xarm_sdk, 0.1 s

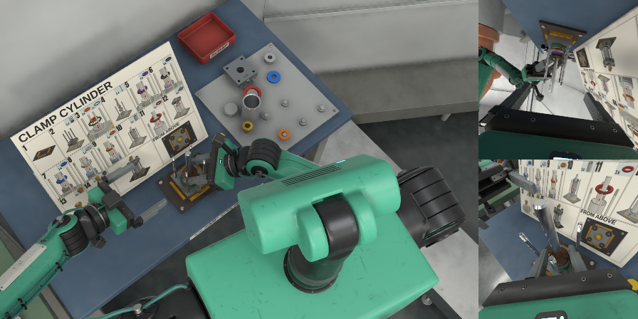R 479 13 70, 44 69 -57, 84 -54 0, 42. L 464 134 138, 26 -94 -21, 96 26 0, 110. Base. Camera -90 230 1436, 36 -22 -91, -46 -89 4
right.set_servo_cartesian([478.9, 13.5, 69.5, 179.9, -55.1, 57.3])
right.set_gripper_position(322)
left.set_servo_cartesian([463.9, 134.1, 137.5, -179.4, 78.1, 105.8])
left.set_gripper_position(846)
base.move(0.0, 0.0, 0.0)

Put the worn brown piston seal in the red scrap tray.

right.set_servo_cartesian([479.0, 13.5, 69.5, 179.9, -55.1, 57.4])
right.set_gripper_position(302)
left.set_servo_cartesian([464.0, 134.0, 137.5, -179.5, 78.1, 105.7])
base.move(0.0, 0.2, 0.0)
